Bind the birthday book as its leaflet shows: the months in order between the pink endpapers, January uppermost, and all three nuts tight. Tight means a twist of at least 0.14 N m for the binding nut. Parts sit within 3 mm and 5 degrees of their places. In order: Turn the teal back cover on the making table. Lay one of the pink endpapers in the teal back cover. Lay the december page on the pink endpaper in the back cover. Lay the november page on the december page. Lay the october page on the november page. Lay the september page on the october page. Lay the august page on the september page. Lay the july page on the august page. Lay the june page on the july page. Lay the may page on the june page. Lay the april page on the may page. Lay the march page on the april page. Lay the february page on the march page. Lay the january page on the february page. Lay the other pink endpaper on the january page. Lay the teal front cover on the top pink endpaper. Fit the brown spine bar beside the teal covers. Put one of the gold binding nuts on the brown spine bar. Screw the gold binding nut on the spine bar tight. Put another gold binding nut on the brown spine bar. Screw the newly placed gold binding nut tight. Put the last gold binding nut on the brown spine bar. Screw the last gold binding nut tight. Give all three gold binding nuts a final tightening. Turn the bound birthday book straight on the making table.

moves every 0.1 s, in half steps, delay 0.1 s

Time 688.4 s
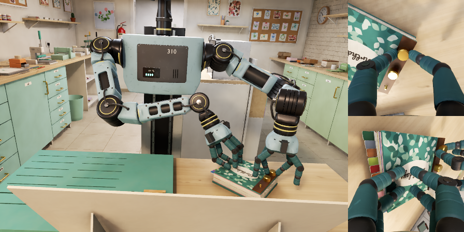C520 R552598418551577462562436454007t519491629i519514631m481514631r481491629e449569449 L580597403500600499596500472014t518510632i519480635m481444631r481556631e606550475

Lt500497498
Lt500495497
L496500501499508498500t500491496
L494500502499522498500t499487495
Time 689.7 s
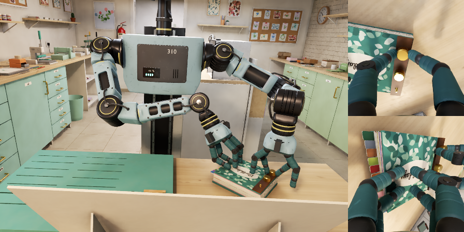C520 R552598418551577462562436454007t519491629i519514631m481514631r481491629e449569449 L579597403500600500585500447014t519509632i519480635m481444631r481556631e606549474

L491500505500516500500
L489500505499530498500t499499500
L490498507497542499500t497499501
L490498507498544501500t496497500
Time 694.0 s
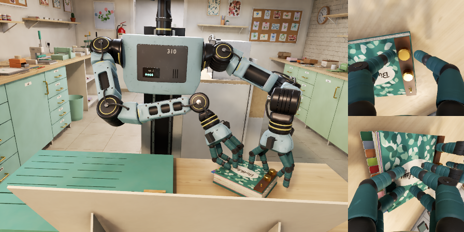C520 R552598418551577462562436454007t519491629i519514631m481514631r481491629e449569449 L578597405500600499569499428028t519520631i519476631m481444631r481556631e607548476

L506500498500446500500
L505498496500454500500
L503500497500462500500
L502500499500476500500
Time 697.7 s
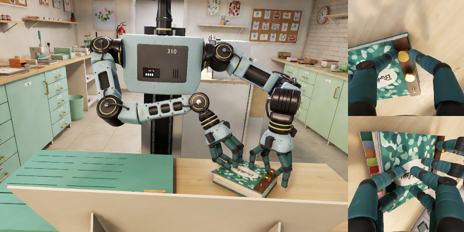C520 R552598418551577462562436454007t519491629i519514631m481514631r481491629e449569449 L578597406499600499557500418014t520510631i519480634m481444631r481556631e608548476

Lt497498499
Lt496497499
Lt496493497
Lt499512499i500492500
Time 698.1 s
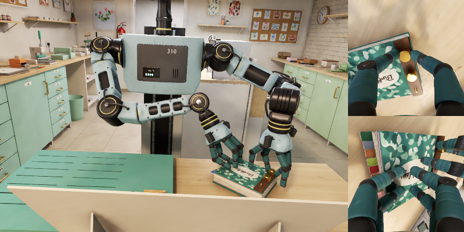C520 R552598418551577462562436454007t519491629i519514631m481514631r481491629e449569449 L578597406500600499556500417015t518514632i519483634m481444631r481556631e608548476

Lt502509497
Lt504508497i500492500
Lt502506499i500495499
Lt500502501i500499498
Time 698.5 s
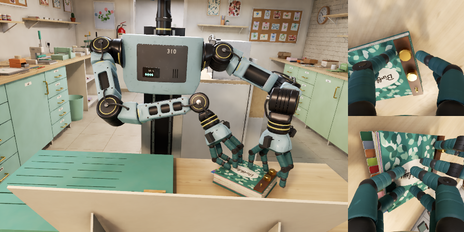C520 R552598418551577462562436454007t519491629i519514631m481514631r481491629e449569449 L577597406499600499556500417031t519523629i519475634m481444631r481556631e608548476

Lt499500502
Lt499498501i500502498
hold
Lt500499500
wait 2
R496498501 L498486501
R494488502 L498474501
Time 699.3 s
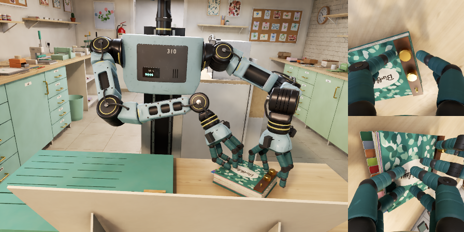C520 R552598418551577462562436454007t519491629i519514631m481514631r481491629e449569449 L577597406499600499556500417030t518523631i519476631m481444631r481556631e608548476

R491476505 L492458496
R487466510497500497500 L484448488
R480470523488502489500t500498500i500501500m500501500r500498501 L465452469
R475482533481504479500 L446462448e459512429
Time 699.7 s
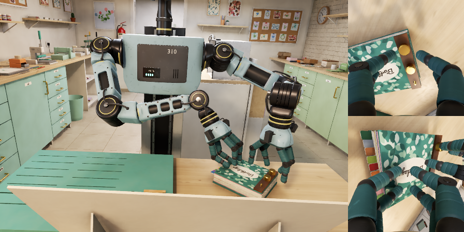C520 R552596418551577462562436454012t519486631i519514631m481514631r481487630e448569449 L577593405499600499556500417030t519523631i519476631m481444631r481556631e607547475

R469496543474504470500e436538522 L430474432e448506414
R469502547471504467500 L420478424500502500500e444492408
R467504550470504465500 L410484432500504500500
R468504552470504465500 L399490446497506499500e443482424
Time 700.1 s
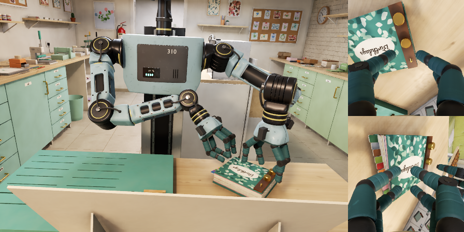C520 R548592423558566453553425460014t519485631i519515631m481515631r481486631e439574452 L569587397499600500556500417030t519523631i519476631m481444631r481556631e600548462

R469504554470504465500 L390496463497506499500
R469504554470504465500 L384502477497508499500
R472506553471504467500 L381506487498508501500
R473506548473504468500 L381510489498510501500
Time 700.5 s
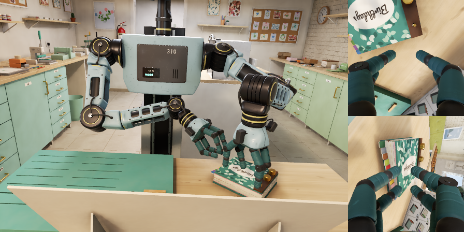C520 R542593431569542441534409474014t519485631i519515631m481515631r481485631e429581460 L550586387500600500553500415030t519523631i519476631m481444631r481556631e590547450

R478506543477502472500 L382510491498510501500
R480506536478502476500 L386510490498512501500
R484506528481502481500 L384510490498512501500
R486506523486502483500 L383508488498512501500
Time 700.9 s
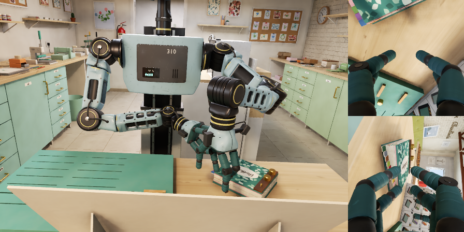C520 R539593438573522435518402487014t519485631i519515631m481515631r481485631e422586470 L531587385500600500548500412030t519523631i519476631m481444631r481556631e578548442

L383506488498512501500
L381506489499512503500
R499500503497500499500 L383506488499512503500
L383506488498510501500
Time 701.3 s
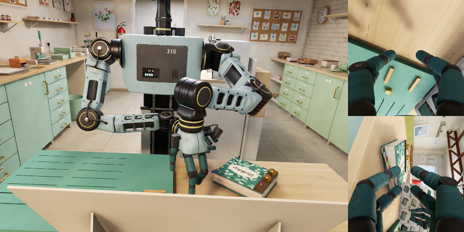C520 R537594440574513434510401492014t519485631i519515631m481515631r481485631e420587474 L511589382500600500542500409030t519523631i519476631m481444631r481556631e564547436

L385506488498510501500
L386508490498508501500
R499498503 L393514493498506501500
L405524496498504501500
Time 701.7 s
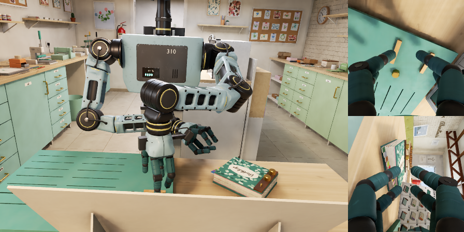C520 R537594440574513433510401493014t519485631i519515631m481515631r481485631e420587474 L492590380500600500536500407030t519523631i519476631m481444631r481556631e546544433

L422534499498504501500
L437540501
L456538501
L469532501
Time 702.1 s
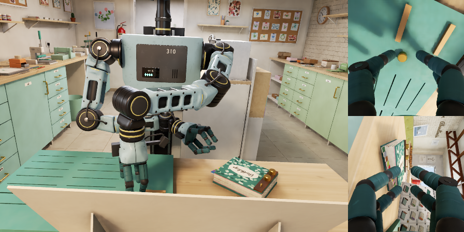C520 R537594441574513433510401493014t519485631i519515631m481515631r481485631e420587474 L478595379500600500534500406030t519523631i519476631m481444631r481556631e530541435

L484522501
hold
hold
hold
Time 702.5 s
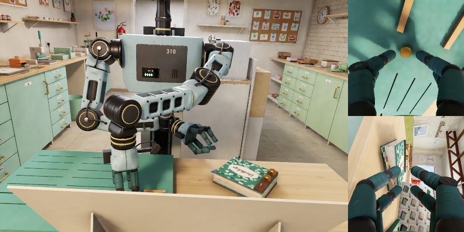C520 R537593441574513434510401493014t519485631i519515631m481515631r481485631e420587474 L474600379500600500534500406030t519523631i519476631m481444631r481556631e524540436

hold
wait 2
L504498505
hold
hold
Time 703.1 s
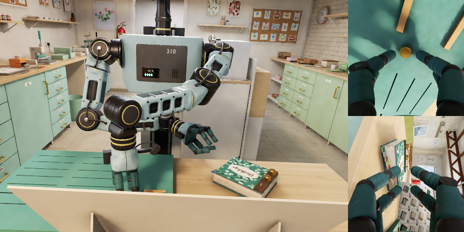C520 R537594441574513434510401493014t519485631i519515631m481515631r481485631e420587474 L474600379500600500534500406030t519523631i519476631m481444631r481556631e525540436

hold
hold
L501500502
L501502502
L501504502
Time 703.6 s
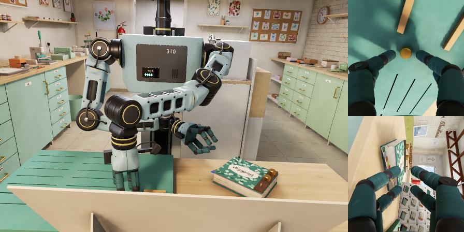C520 R537594441574513434510401493014t519485631i519515631m481515631r481485631e420587474 L474600379500600500534500406030t519523631i519476631m481444631r481556631e525541436

L501506504
hold
L501502504
hold
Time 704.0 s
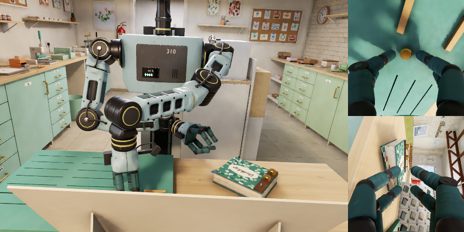C520 R537594441574513434510401493014t519485631i519515631m481515631r481485631e420587474 L474601379500600500534500406030t519523631i519476631m481444631r481556631e525541436

hold
L499502503
hold
L499502504
hold
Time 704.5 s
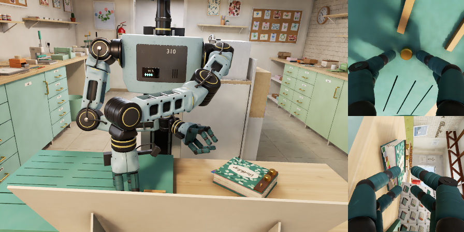C520 R537594441574513434510401493014t519485631i519515631m481515631r481485631e420587474 L474601379500600500534500406030t519523631i519476631m481444631r481556631e525541437

hold
hold
Lt500494500i500504500
hold
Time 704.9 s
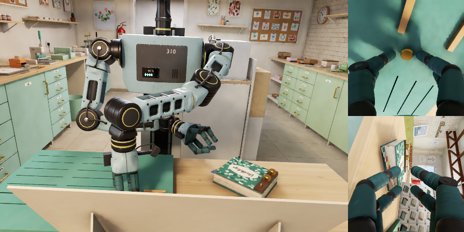C520 R537594441574513434510401493014t519485631i519515631m481515631r481485631e420587474 L474601379500600500534500406030t519523631i519476631m481444631r481556631e525541437

Li500504500
Li500504500
hold
hold
hold
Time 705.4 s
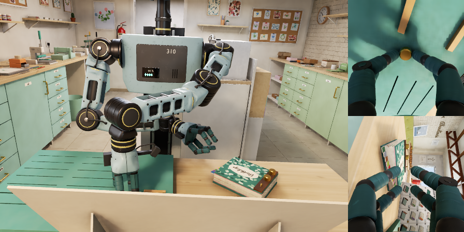C520 R537594441574513434510401493014t519485631i519515631m481515631r481485631e420587474 L474602379500600500534500406020t519517631i519481631m481444631r481556631e525541437

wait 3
Lt500498500i500503499
hold
Li500504499
Lt500497499
Lt500496499i500504500
Lt500495499
hold
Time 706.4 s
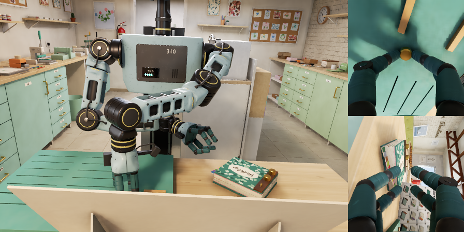C520 R537594441574513434510401493014t519485631i519515631m481515631r481485631e420587474 L474602379500600500534500406017t519516631i519483631m481444631r481556631e525541437

Li500506499
Li500506498
hold
hold
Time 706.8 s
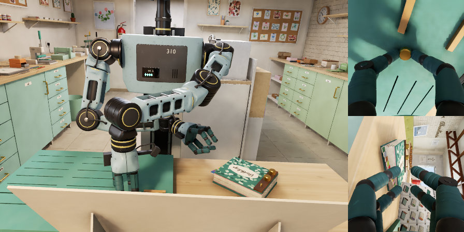C520 R537594441574513434510401493014t519485631i519515631m481515631r481485631e420587474 L474601379500600500534500406016t519515631i519483632m481444631r481556631e525541437

L501498502
L501494502
L501492502
L501490502
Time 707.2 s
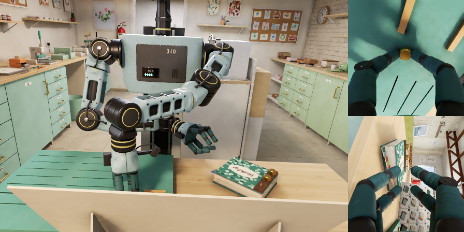C520 R537594441574513434510401493014t519485631i519515631m481515631r481485631e420587474 L474601379500600500534500406016t519515631i519483632m481444631r481556631e525541437

L503492501
hold
hold
hold
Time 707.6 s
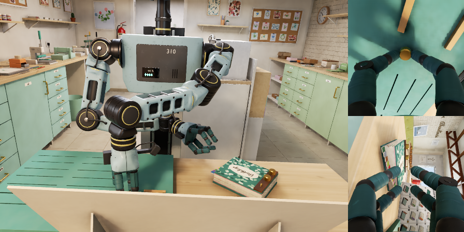C520 R537594441574513434510401493014t519485631i519515631m481515631r481485631e420587474 L474600379500600500534500406016t519515631i519483632m481444631r481556631e525541436

L503494503
L505488503
L509482503
L516476503
L529476506
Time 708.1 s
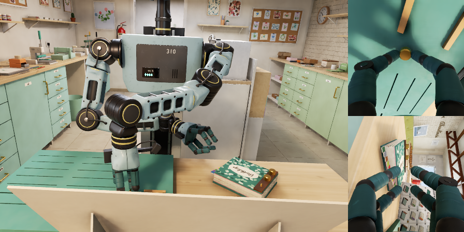C520 R537594441574513434510401493014t519485631i519515631m481515631r481485631e420587474 L474599379500600499534500406016t519515631i519483632m481444631r481556631e526541436

L540478506
L551486509
L559490509
L563494508
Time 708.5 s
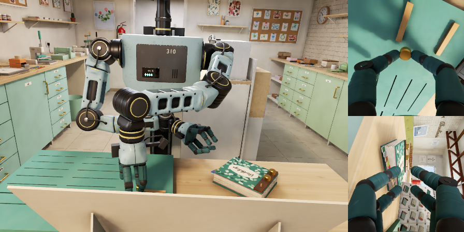C520 R537594441574513434510401493014t519485631i519515631m481515631r481485631e420587474 L480595380500600499534499406016t519515631i519483632m481444631r481556631e534542434

L563496508
L563496508e558520503
L563494508
L565494507
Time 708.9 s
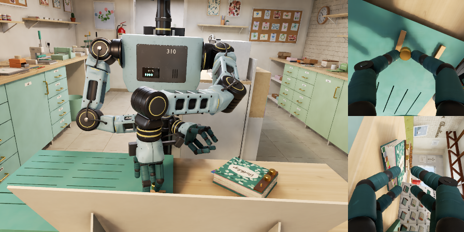C520 R537594441574513434510401493014t519485631i519515631m481515631r481485631e420587474 L490595381499600499534499406016t519515631i519483632m481444631r481556631e546545434

L565494507
L566494509
L566494509
L565494507
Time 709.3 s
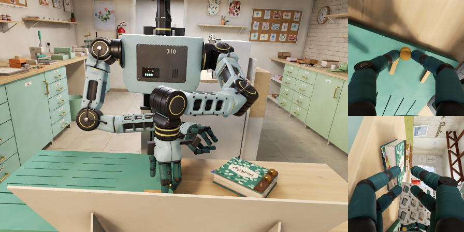C520 R537594441574513434510401493014t519485631i519515631m481515631r481485631e420587474 L501594382499600499534499406016t519515631i519483632m481444631r481556631e556548435

L565496507
L566496509
L566496511
L566496511
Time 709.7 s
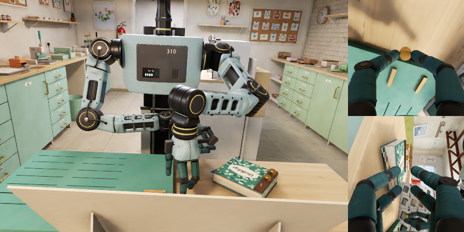C520 R537594441574513434510401493014t519485631i519515631m481515631r481485631e420587474 L512593383499600499534499406016t519515631i519483632m481444631r481556631e565549437

L566498509
L566498509
L563498508
L562496510
